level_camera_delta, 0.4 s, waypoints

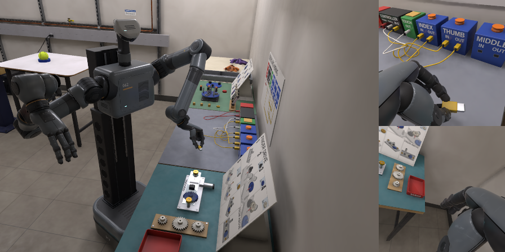R -400 473 711, 0 100 0, 78 0 -63, 96, tips 17 -13 122, 29 106 123, 6 107 125, -18 107 121. L 79 717 1155, 24 86 -44, -75 -13 -65, 0, tips 15 -35 123, 24 -58 124, 6 -45 63, -14 -43 56. Base. Camera 789, 2 46 89, 100 -4 0

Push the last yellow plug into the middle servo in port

R500500500 L545502491501449500499t508472488i498526486m500500500r500500500 B500500500
